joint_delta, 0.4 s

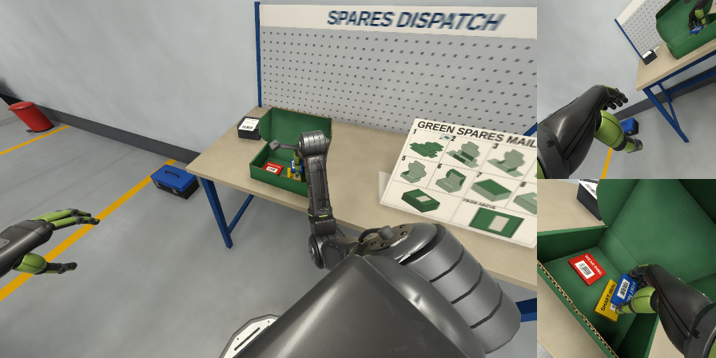R joints 21 14 22 117 -6 -102 12, 454 -438 67, 5 -4 -100, 76 -64 6, 65, tips 14 24 128, 21 104 123, 4 104 124, -13 91 121, -27 89 109. L joints 36 67 -34 121 81 -41 -4, 473 191 150, 30 -31 -90, -64 64 -43, 80, tips 15 1 124, 21 -94 125, 4 -94 126, -13 -95 122, -27 -96 107. Torso joints 438. Base. Head -35 45. Camera 89 -47 530, 58 -40 -71, -57 -82 0

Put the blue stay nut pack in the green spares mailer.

R483492507462505528502485t500512499i500494502m500494501r501500500 L500500500500500500500499t500500500i500500500m500500500r500500500l500500500 E500500
